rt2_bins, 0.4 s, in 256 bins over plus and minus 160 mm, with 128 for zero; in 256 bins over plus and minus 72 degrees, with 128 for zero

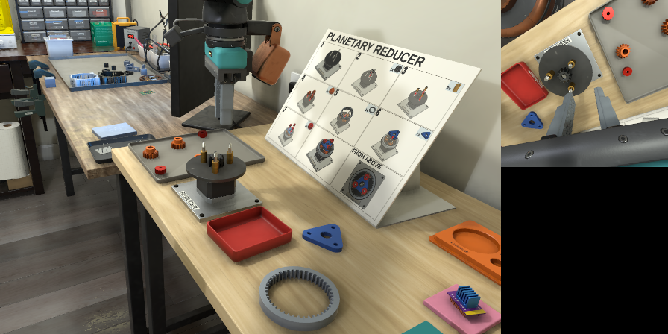R 514 292 150, 0 0 -100, 13 99 0, 30. Camera 255 -378 394, 39 81 -43, 91 -41 5

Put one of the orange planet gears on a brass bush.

0 122 182 90 128 128 131 186
